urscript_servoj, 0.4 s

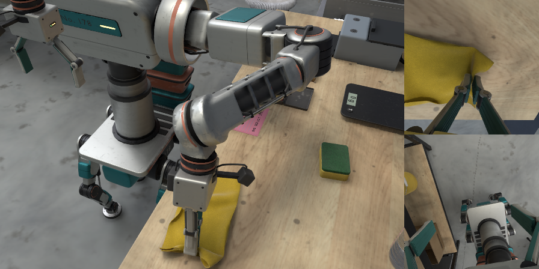R joints 137 2 -86 91 -94 115 -126, 414 68 1073, 0 0 -100, 0 -100 0, 144. L joints -40 109 58 100 -116 91 98, 618 520 931, 31 5 -95, 94 14 32, 5. Torso joints 183. Camera 949 679 1580, -67 -28 -69, -38 92 0
servoj([2.3889, 0.0279, -1.4985, 1.5949, -1.6405, 1.9989, -2.1951]) # right
rq_move(0) # right
servoj([-0.6894, 1.8972, 1.0076, 1.7514, -2.0299, 1.5894, 1.7180]) # left
rq_move(246) # left
set_torso([0.183])

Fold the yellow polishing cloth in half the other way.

servoj([2.3900, 0.0273, -1.4986, 1.5952, -1.6409, 1.9991, -2.1948]) # right
servoj([-0.6393, 1.5957, 0.9978, 2.1357, -2.3489, 1.3954, 1.9766]) # left
rq_move(242) # left
